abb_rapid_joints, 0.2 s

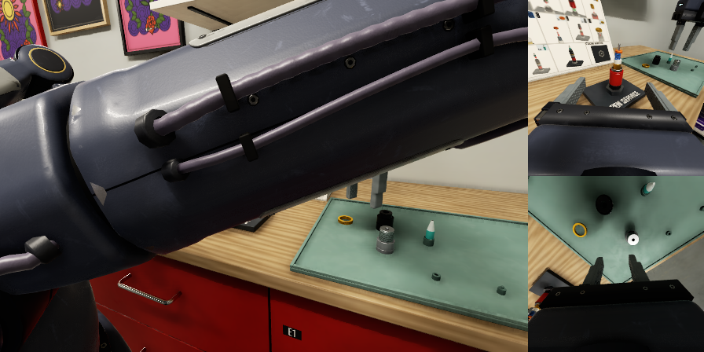R joints 56 54 76 81 -71 91 -123, 510 -378 107, 0 0 -100, -60 -80 0, 46. L joints 3 66 15 119 149 68 -31, 502 -61 64, 73 -68 -9, -68 -73 0, 110. Torso joints 530. Base. Camera 16 -403 288, 87 40 -29, 41 -91 -3
T_ROB_R: MoveAbsJ [55.6,54.2,75.6,81.1,-71.2,90.5,-123.4], vmax, fine, tool0;
T_ROB_R: g_MoveTo 45.8;
T_ROB_L: MoveAbsJ [3.1,66.2,15.3,119.5,149.4,67.7,-30.9], vmax, fine, tool0;
T_ROB_L: g_MoveTo 109.8;
Set_torso [530.4];
Set_base [0.0,0.0,0.0];

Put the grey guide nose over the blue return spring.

T_ROB_R: MoveAbsJ [59.1,56.0,74.4,79.4,-73.2,88.4,-128.3], vmax, fine, tool0;
T_ROB_L: MoveAbsJ [3.0,66.1,15.3,119.5,149.4,67.7,-30.9], vmax, fine, tool0;
Set_base [0.0,0.2,0.0];
